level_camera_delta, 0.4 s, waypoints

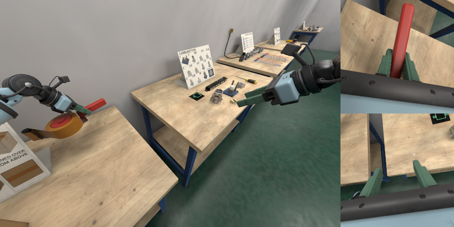R 256 217 321, -50 71 49, 71 1 70, 64. L -403 353 419, 38 84 40, 78 -5 -62, 22. Base. Head 0 41. Camera 1330, 0 66 75, 100 0 0

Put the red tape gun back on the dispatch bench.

R500500500 L471604538500497506478 B500500500
